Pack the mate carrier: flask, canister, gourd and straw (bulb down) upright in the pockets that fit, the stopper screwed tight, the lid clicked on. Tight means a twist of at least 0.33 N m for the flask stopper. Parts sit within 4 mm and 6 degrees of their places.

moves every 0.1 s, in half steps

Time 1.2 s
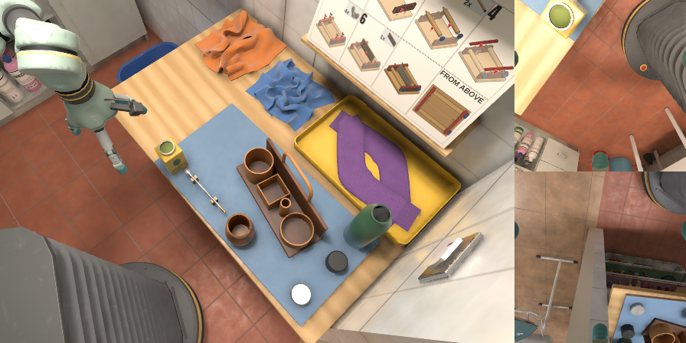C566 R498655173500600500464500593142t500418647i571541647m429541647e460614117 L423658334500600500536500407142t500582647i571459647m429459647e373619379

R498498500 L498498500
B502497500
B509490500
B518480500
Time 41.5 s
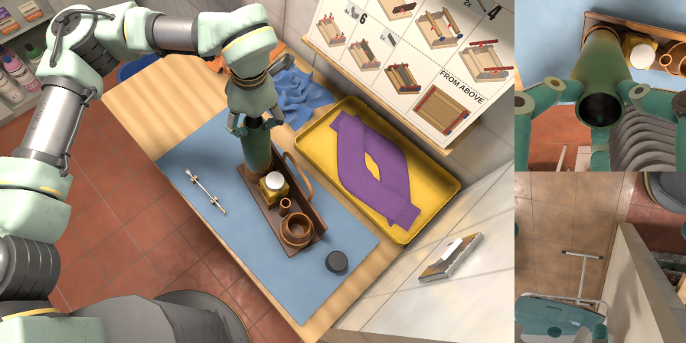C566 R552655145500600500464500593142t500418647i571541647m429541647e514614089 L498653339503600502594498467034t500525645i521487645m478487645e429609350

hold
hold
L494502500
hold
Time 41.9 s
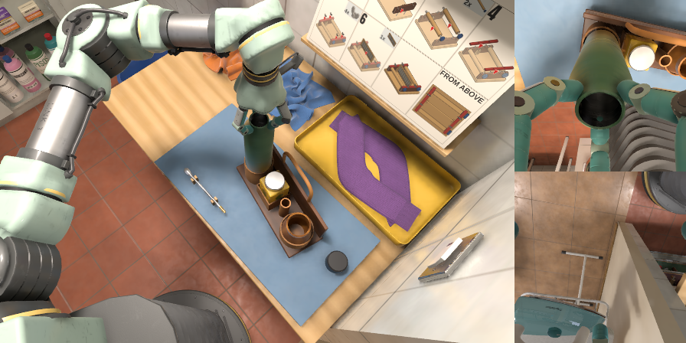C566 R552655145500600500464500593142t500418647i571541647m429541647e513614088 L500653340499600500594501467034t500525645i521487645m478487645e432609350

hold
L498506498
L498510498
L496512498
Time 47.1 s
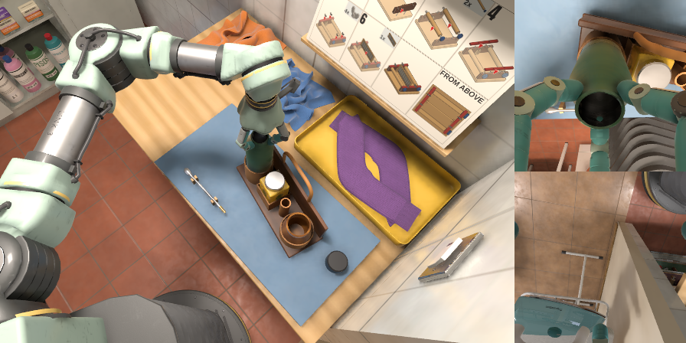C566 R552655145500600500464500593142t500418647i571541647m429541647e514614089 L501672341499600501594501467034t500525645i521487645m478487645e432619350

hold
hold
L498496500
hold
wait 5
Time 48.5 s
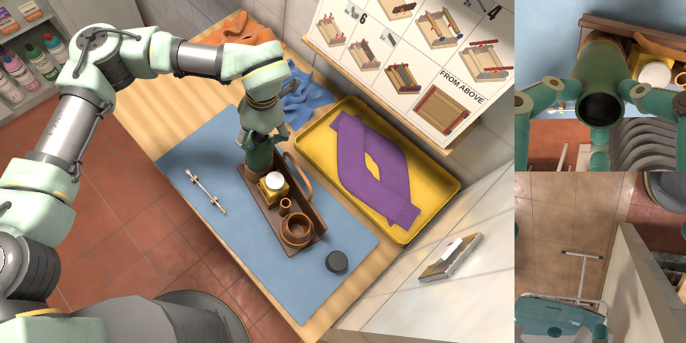C566 R552655145500600500464500593142t500418647i571541647m429541647e514614089 L501671341499600501594501467038t500527645i523487646m476486646e432618350

Lt500503500i502499500m498499500
Lt500504500i504498500m497498500
Lt500507500i506496500m494497500
Lt500505501m494497500
Lt500504501
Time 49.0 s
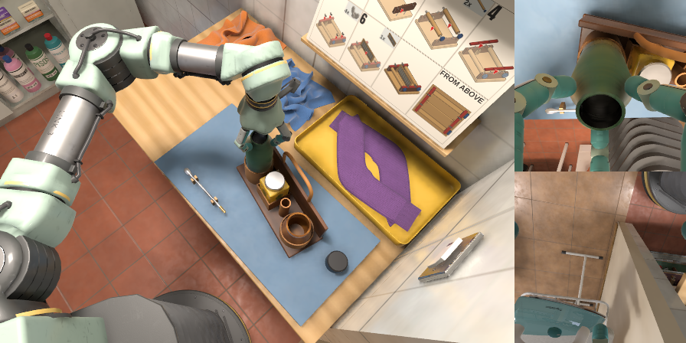C566 R552655145500600500464500593142t500418647i571541647m429541647e514614089 L501672341499600501594501467051t500533645i529483646m471483646e431619350

Li502499501m498499501
L498494498
L500484498
L504468494500498498500t500501500i501500500
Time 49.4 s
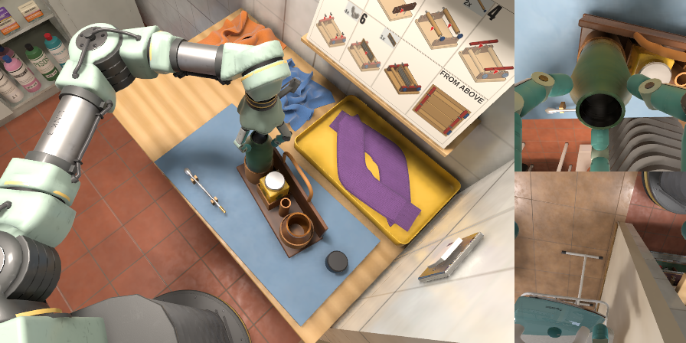C566 R552655145500600500464500593142t500418647i571541647m429541647e514614089 L501671341499600501594501467055t500535646i531482647m469482647e432618350

L514450480500490498500
L530444462500482498500t500502501i502499500m499500500
L549462431500470500500
L567492409500460500500t500503500i502499500m497499500
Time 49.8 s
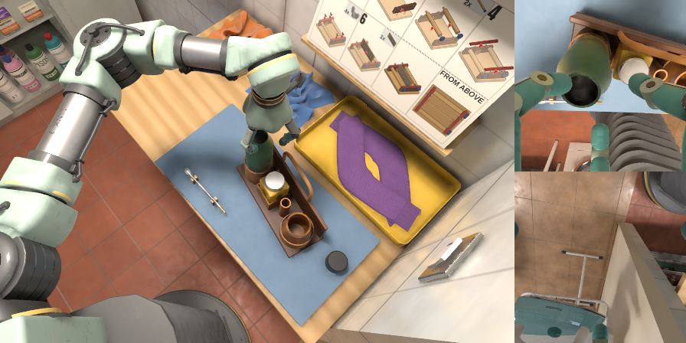C566 R552655145500600500464500593142t500418647i571541647m429541647e514614089 L505663335500600501597500476058t500537647i532482647m468482647e437615349

L579524393500454500500i502499500
L583546391500452500500t500503500i503498500m497498500
L583558389500452498500i502499500
L581560389500452498500t500503500i503498500m497498500
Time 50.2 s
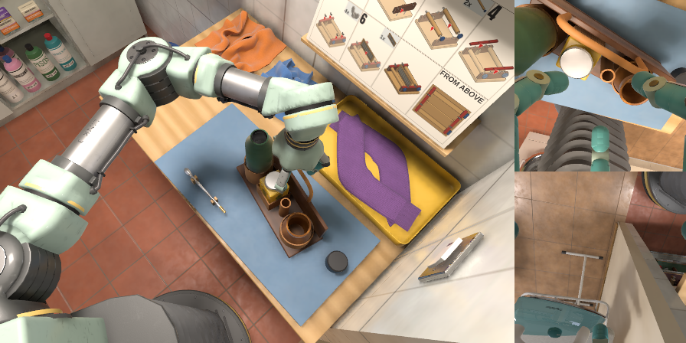C566 R552655145500600500464500593142t500418647i571541647m429541647e514614089 L518668319499600501600501500063t500539647i534480647m466480647e455621342

L581560389500450498500i502499500m498499500
L581560393500450498500t500503500i503498500m497499500e603562425
L581564393500452498500i502499500m498499500
L577566397498454498500t500503500i502499500m498498500
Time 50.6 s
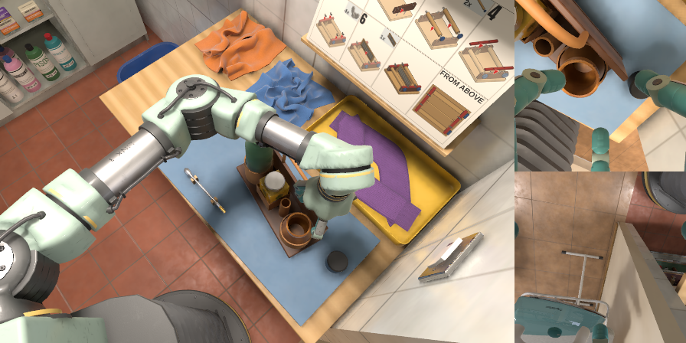C566 R552655145500600500464500593142t500418647i571541647m429541647e513614089 L534680297499600502594500533069t500543647i537479647m463479647e473631330

L571576405498458498500e577548417
L561584419500462498500i502499500m498499500e563546421
L547594437500470498500e547542433
L532596456500480498500m499500500e531546446
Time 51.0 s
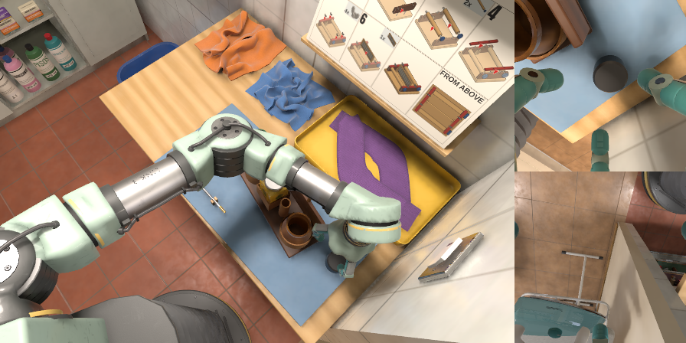C566 R552655144500600500464500593142t500418647i571541647m429541647e513614088 L546695282499600501584500554073t500545647i538478647m461478647e485639316

L518580478500488498500e516540464
L506558492e506532478
L500528500
hold
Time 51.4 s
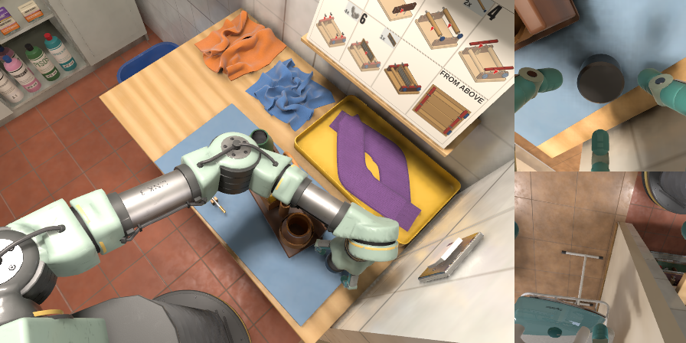C566 R552655145500600500464500593142t500418647i571541647m429541647e514615089 L548707279499600501581500558074t500545647i539478647m461478647e486645312

hold
hold
hold
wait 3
L498506504
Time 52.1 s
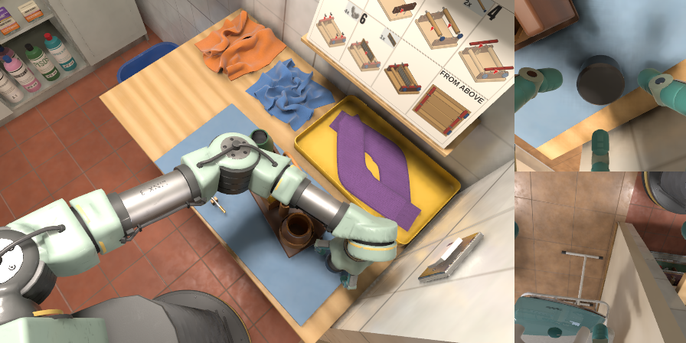C566 R552655145500600500464500593142t500418647i571541647m429541647e514615089 L548707279500600501581500558074t500545647i539478647m461478647e486645312

L498516504498500498500
L498532504
L498540502
L496540502
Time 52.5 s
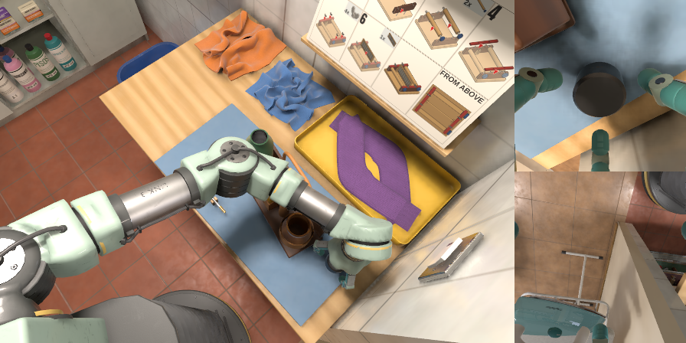C566 R552655145500600500464500593142t500418647i571541647m429541647e514615089 L549713279500600500581500558074t500545647i539478647m461478647e486648311

L498532500t500496500i496502500m504502500
L496518500t500488500i490506500m511506500
L498508498t500488500i490506500
Lt500488500i489506500m511506500
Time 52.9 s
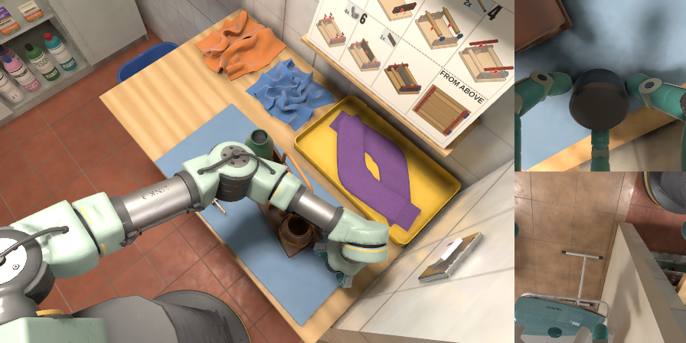C566 R552655145500600500464500593142t500418647i571541647m429541647e514615089 L549717279500600500581500558056t500535647i532482647m469482647e485650310

Lt500496499i496502499m504503499
Lt500486495i483510493m517510493
Lt500475489i470518483m531518483
Lt500468483i461522474m539522474
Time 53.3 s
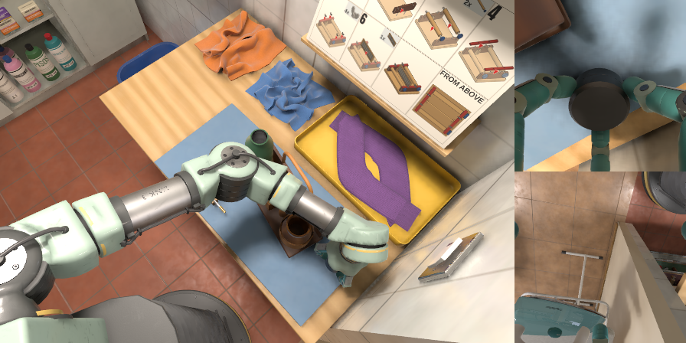C566 R552655145500600500464500593142t500418647i571541647m429541647e514615089 L549717279500600500581499558045t500530646i527484646m474485646e485650310

L496494500t500469484i462522475
L496484502m537521475
L496468502t500470485
L496436502
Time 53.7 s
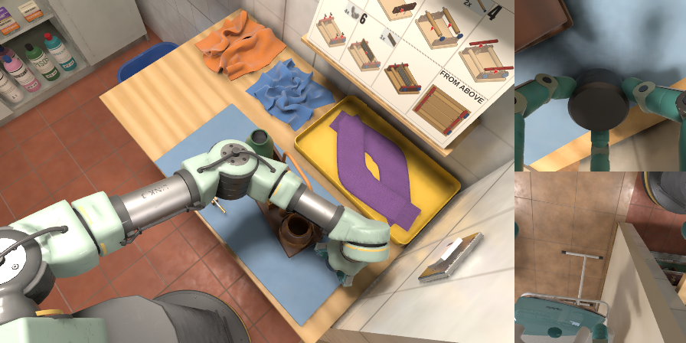C566 R552655145500600500464500593142t500418647i571541647m429541647e514615089 L549714279501600500581499558045t500529645i527484646m474485646e485649311

L496406504500498500500
L492378510500490500500
L484364520500478500500
L472362536498458500500
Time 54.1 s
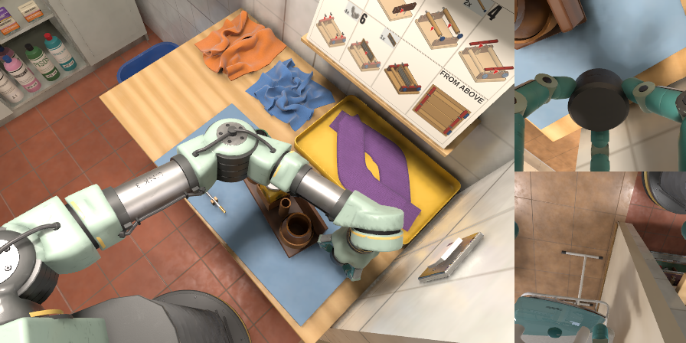C566 R552655145500600500464500593142t500418647i571541647m429541647e514615089 L547694281501600500576499565044t500529645i527484646m474485646e486638315

L459372554498438500500
L443396573498418502500e455460556
L433418585500404502500e443474561
L429436595500394502500e433476563
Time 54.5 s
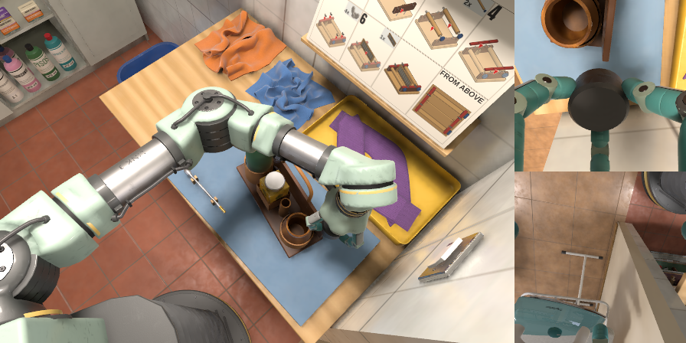C566 R552655145500600500464500593142t500418647i571541647m429541647e514614089 L538676293501600500536500593044t500529645i527484646m474485646e478629326

L429444597500390500500e431476561
L429446597500388500500e425468559
L427448595500388502500e425472553
L427446595500388502500e423462549
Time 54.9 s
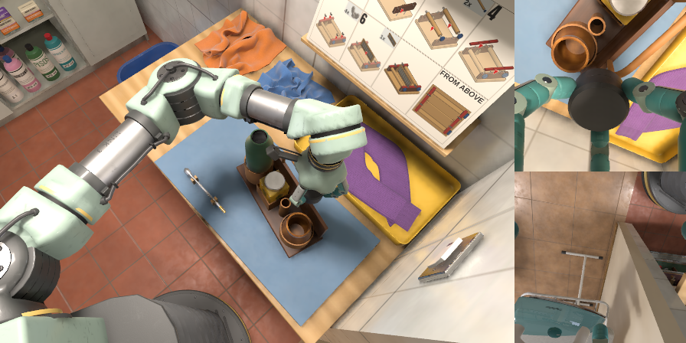C566 R552655145500600500464500593142t500418647i571541647m429541647e513614088 L528668308501600501478500598044t500529645i527484646m474485646e465625337

L425444595500388502500e420466545
L425446597500388500500e418462541
L425446597500388500500e420466535
L427446597500390500500e420462529
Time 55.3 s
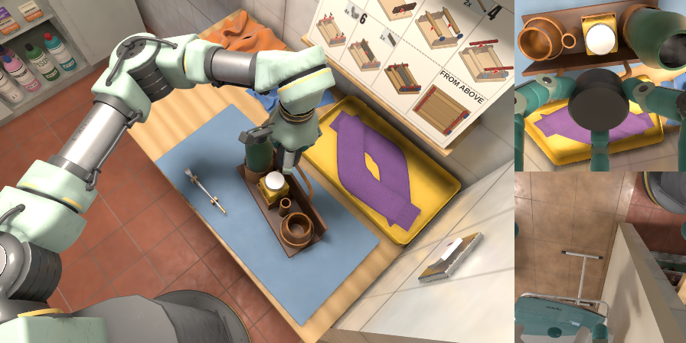C566 R552655145500600500464500593142t500418647i571541647m429541647e514615089 L516659325500600501422500562044t500529645i527484645m474485646e450618345

L431450595500392500500e428466523
L437464583500404500500i463524475
L447474569500418500500
L463490548500442502500
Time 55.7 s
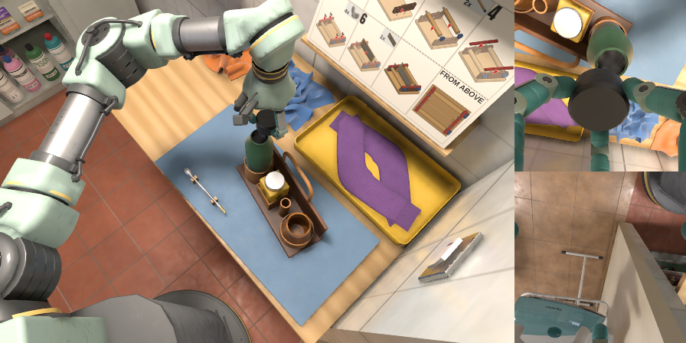C566 R552655145500600500464500593142t500418647i571541647m429541647e514615089 L504652342500600500400500502044t500529645i527484646m474485646e437614349

L476500530500462502500
L488504514
L494502504
hold
hold
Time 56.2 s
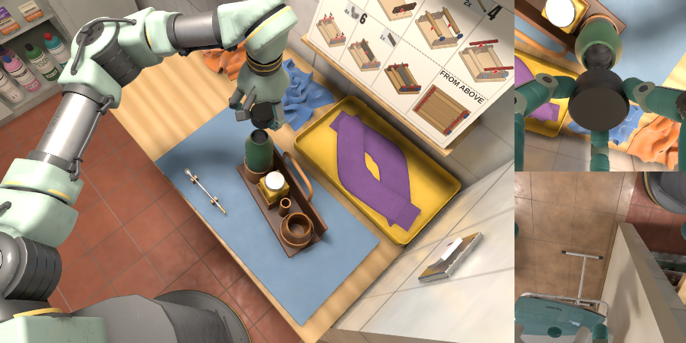C566 R552655145500600500464500593142t500418647i571541647m429541647e514615089 L502653345499600500400499490044t500529645i527484646m474485646e435615349

hold
hold
L498498496
hold
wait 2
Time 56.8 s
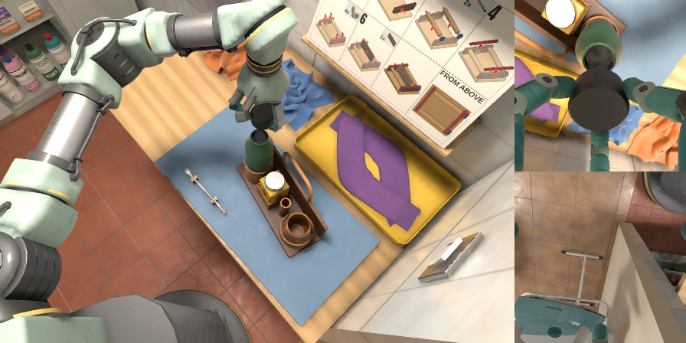C566 R552655145500600500464500593142t500418647i571541647m429541647e514615089 L502653344499600500400499490044t500529645i527484646m474485646e435615349

L496512496496500500500
L494528492490500504500
L492548490484500506500
L494556490480500508500
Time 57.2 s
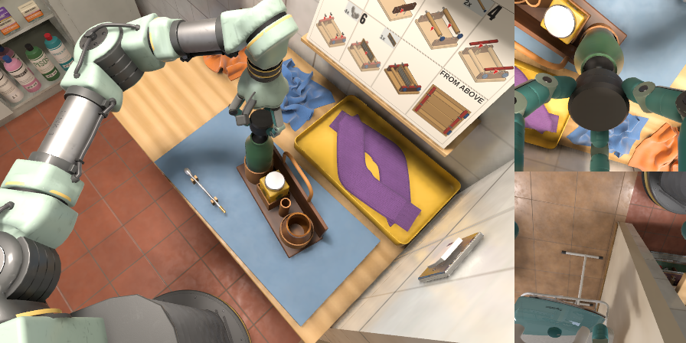C566 R552655145500600500464500593142t500418647i571541647m429541647e514615089 L501658343497600494401496490044t500529645i527484646m474485646e435617350

L494550492
L496536494
L494518492
L492508488
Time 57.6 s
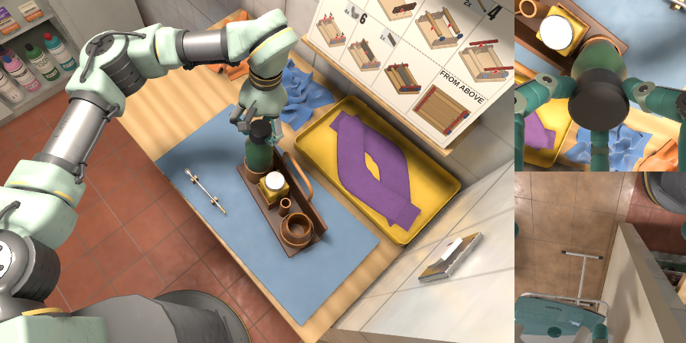C566 R552655145500600500464500593142t500418647i571541647m429541647e514615089 L501665342495599489401494491044t500529645i527484646m474485646e435622349

L492502488508500496500
L494502490516500492500
L496504494520500492500
L496504496520500492500
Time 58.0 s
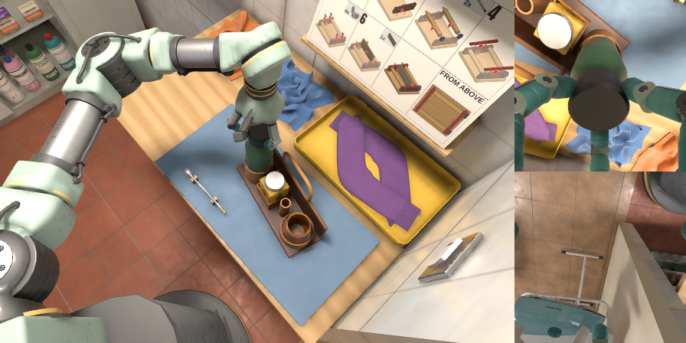C566 R552655145500600500464500593142t500418647i571541647m429541647e514615089 L500666340498600498400498490044t500529645i527484646m474485646e433623350

L498502498
hold
hold
L498506498
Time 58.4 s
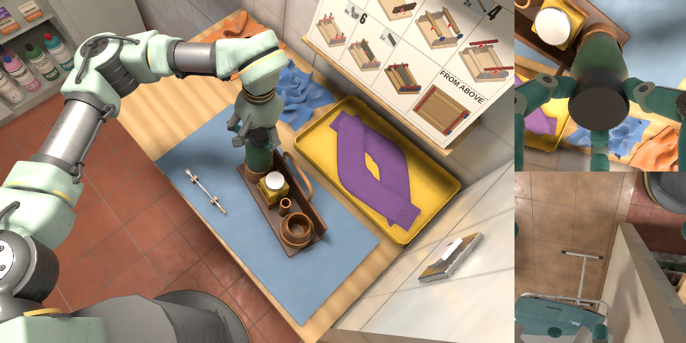C566 R552655145500600500464500593142t500418647i571541647m429541647e514615089 L500666341500600502400500490044t500529645i527484646m474485646e432623350

L498512498
L498514500500510500500
L498516502500526500500
L498516502500554500500
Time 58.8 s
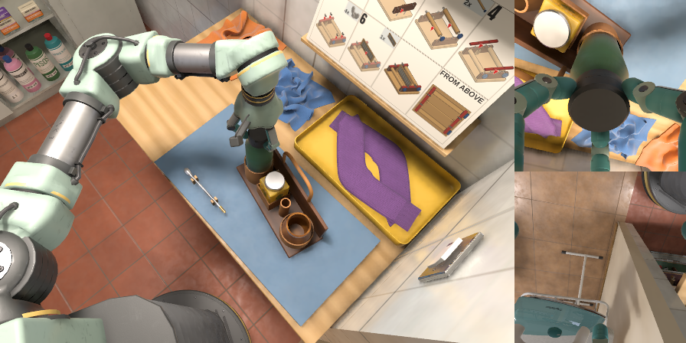C566 R552655144500600500464500593142t500418647i571541647m429541647e514614089 L500667341501600502400501499044t500529645i526484645m474485645e432624350

L498516502500580500500
L500516502500606500500
L500514502500622500500i463522476
L500516502500632500500
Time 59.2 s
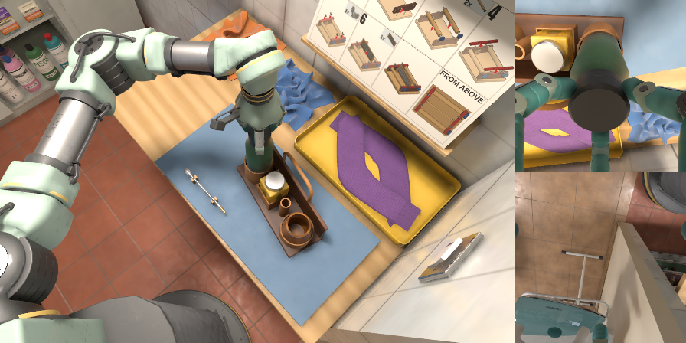C566 R552655145500600500464500593142t500418647i571541647m429541647e514615089 L500667341502600501418501557044t500529645i526484645m474485645e431621350

L500516500500636500500
L500514500500636500500
L500516498500636500500
L500514498500636500500
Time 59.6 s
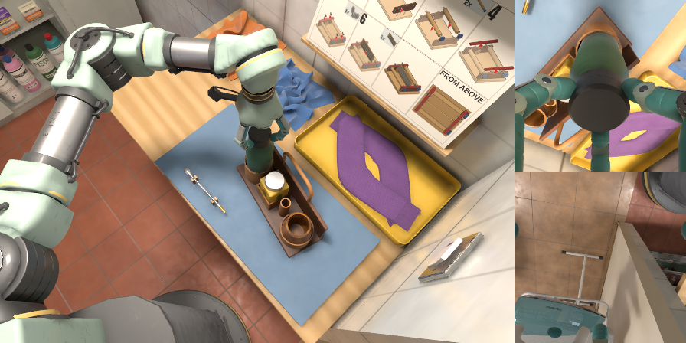C566 R552655145500600500464500593142t500418647i571541647m429541647e514615089 L501667340502600500484501599044t500529645i526484645m474485645e430618350

L500514498500636500500
L498514498500636500500
L498514496498636500500
L496514496498638500500
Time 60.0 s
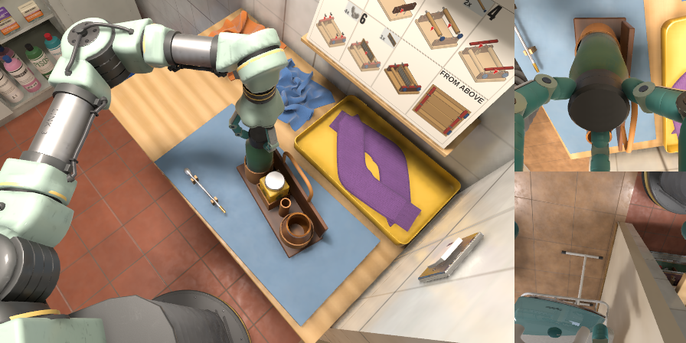C566 R552655145500600500464500593142t500418647i571541647m429541647e514615089 L501667340502600499561500580044t500529645i526484645m474485645e430616350

L496514496498638500500
L496514498500636500500
L496514498500636502500
L494514498498636502500
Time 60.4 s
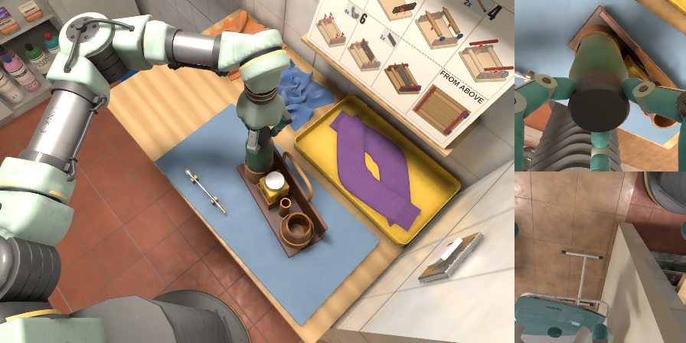C566 R552655145500600500464500593142t500418647i571541647m429541647e514615089 L501667340500600499599500511044t500529645i526483645m474485645e431613350

L494514498498636502500
L494514498498636502500
L492514498500636502500
L492514498500636502500
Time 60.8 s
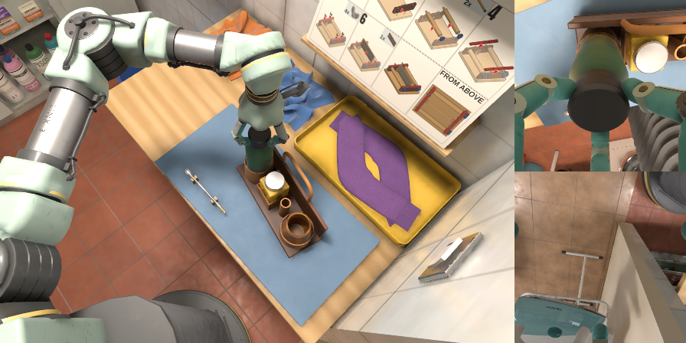C566 R552655145500600500464500593142t500418647i571541647m429541647e514615089 L500667340499600500576501435044t500529645i526483645m474485645e431610350

L492514500498636502500
L492514500498636502500
L492514502500636502500
L492514502500636502500
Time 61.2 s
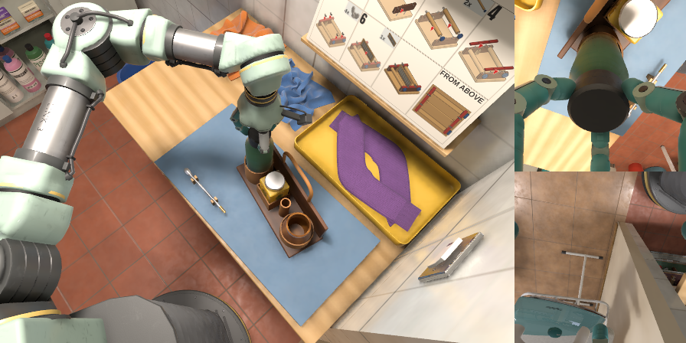C566 R552655145500600500464500593142t500418647i571541647m429541647e514615089 L500667340499600500516501401044t500529645i526483645m474485645e431608350

L494514502500634502500
L494514502500626502500
L494514504500610502500
L494514504500584502500
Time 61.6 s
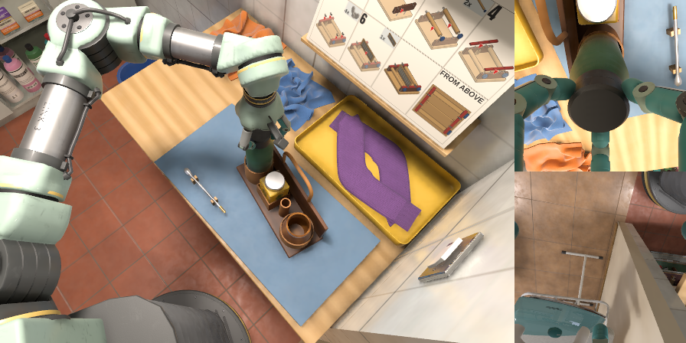C566 R552655144500600500464500593142t500418647i571541647m429541647e514615089 L500667340500600502438501421044t500529645i526483645m474485645e431606350

L494514502500556502500
L496514502500530502500
hold
hold
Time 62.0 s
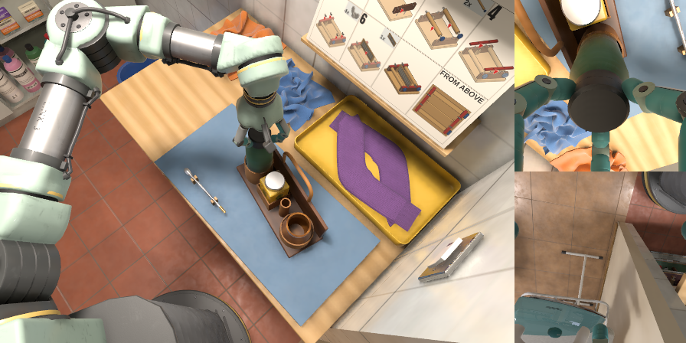C566 R552655144500600500464500593142t500418647i571541647m429541647e514615089 L500667340499600502425501434044t500529645i526483645m474485645e431605349

hold
L494508502t500477490i472519484m530516483
L494502502500498500500t500492497i489507496m511506496
L496498502500482500500t500501500i500500501m500500501
L498496502500462500500t500502500i501499500m499499500
L498498500498436500500t500503500i502498500m498499500
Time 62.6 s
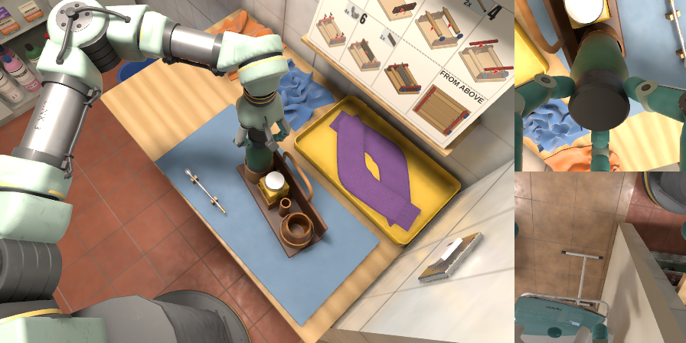C566 R552655145500600500464500593142t500418647i571541647m429541647e514615089 L500667341499600502431501428049t500532645i528483646m472484646e430605349

L498498500498416498500t500503500i502498500m497499500e506502500
L498498500498392498500t500509500i508496500m492496500
L498496500500376498500t500509501
L498498500500364498500m494496500
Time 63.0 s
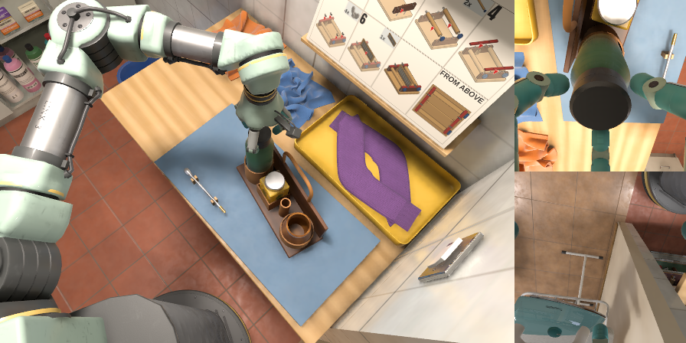C566 R552655145500600500464500593142t500418647i571541647m429541647e514614089 L500667341499600500483500401063t500539646i534479646m466481646e430606350

L498498500500360498500i503499501
L498498498500358500500i501500501
L496498498500358500500
L498498498500358500500
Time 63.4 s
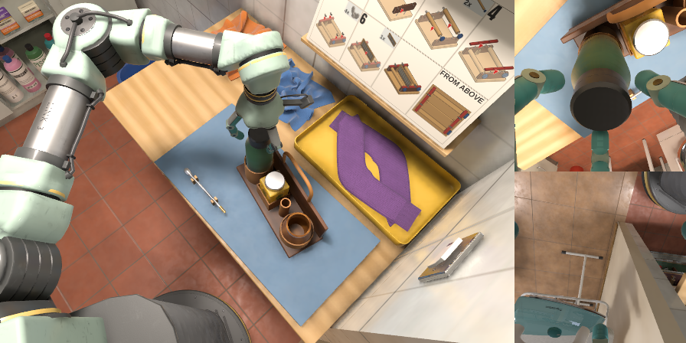C566 R552655145500600500464500593142t500418647i571541647m429541647e514614089 L500667340500600500563500422069t500542646i537478647m464479646e430609350

L498498500500358500500
L498498500500358500500
L498498500500358500500
L496498498500358500500
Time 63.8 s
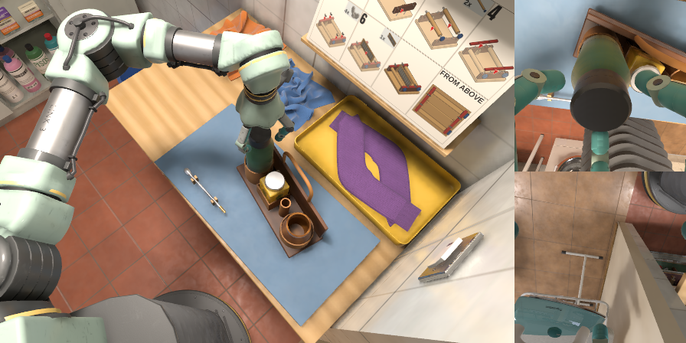C566 R552655145500600500464500593142t500418647i571541647m429541647e514614089 L500667340500600500600500496069t500542646i537479647m464479646e431612350

L496498498500360500500
L498496500500360500500
L498498500502360500500
L498498500500358500500
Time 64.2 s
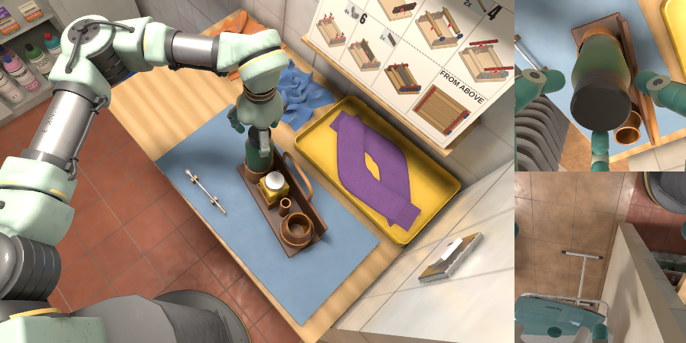C566 R552655145500600500464500593142t500418647i571541647m429541647e514614089 L500667340500600500576500565069t500542646i537479647m464479646e430615350

L498498498500358500500
L498498498500358500500
L498498498500358500500
L498498500500358500500
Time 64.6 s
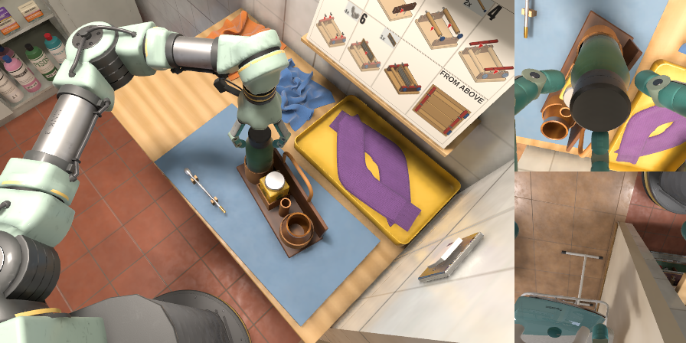C566 R552655145500600500464500593142t500418647i571541647m429541647e514614089 L500667340500600500490500600069t500542646i537479647m464479646e431618350

L498498500500358500500
L498498500500360500500e510514498
L498498498500362500500
L498498498500374500500
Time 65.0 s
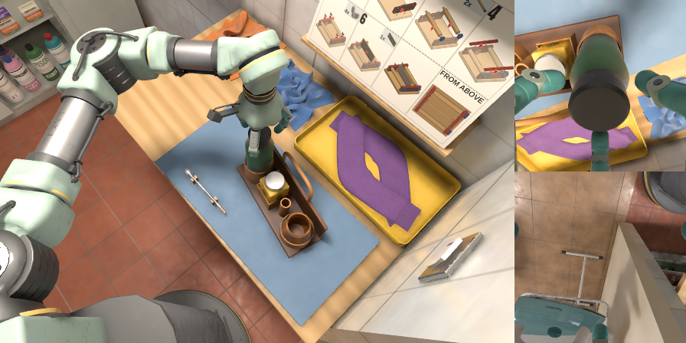C566 R552655145500600500464500593142t500418647i571541647m429541647e514614089 L500667341500600500419500559069t500542646i537479647m464479646e431621350

L496498498500390500500t500496501i496502500m503502501
L496498500500412500500t500489501i490506500m510506501
L498498500500434500500t500488500i490506500m510506500
L498498500500460500500t500488500i490506500m511506500
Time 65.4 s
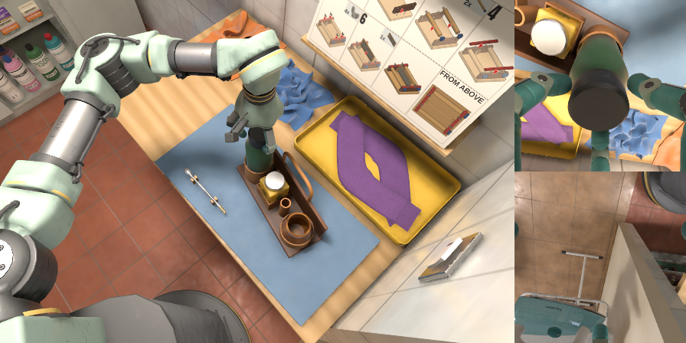C566 R552655145500600500464500593142t500418647i571541647m429541647e513614089 L500667341500600500400500508056t500535647i531482647m469482647e432624350

Lt500492498i490506497m510506497
Lt500481492i475513488m523514488
Lt500470484i462520475m535521476
Lt500469483i461521473m537522474
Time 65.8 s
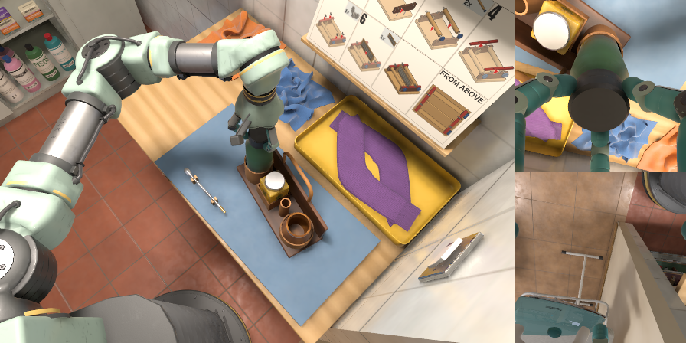C566 R552655145500600500464500593142t500418647i571541647m429541647e513614088 L500667341500600500400500496045t500529646i528485646m474485646e432624350

Li461521474
hold
Lt500471485
hold
L498494500
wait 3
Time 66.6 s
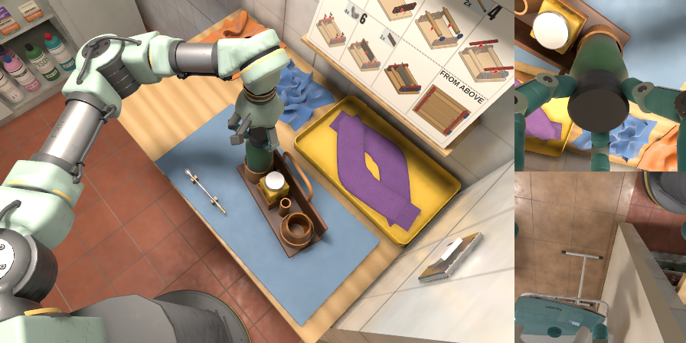C566 R552655145500600500464500593142t500418647i571541647m429541647e513614088 L500667341500600500400500496044t500528646i527485646m474485646e432624350

L498498498500512500500
L498502498500528500500
L498506498500558500500
L498508498500586500500
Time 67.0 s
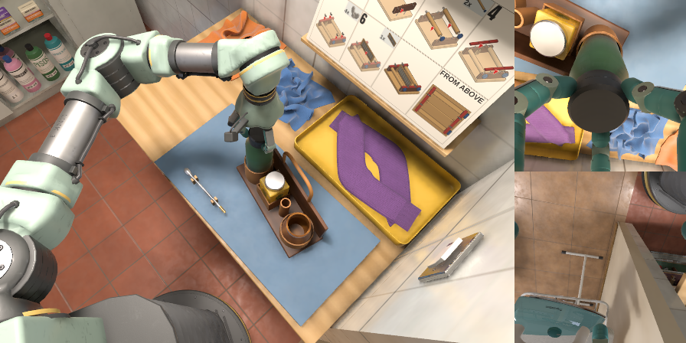C566 R552655145500600500464500593142t500418647i571541647m429541647e513614088 L500667341500600500401500517044t500528646i527484646m473485646e432623350

L498510498500614500500
L500510498500632500500
L498508498498640500500i462521475m538520475
L498508498498644500500
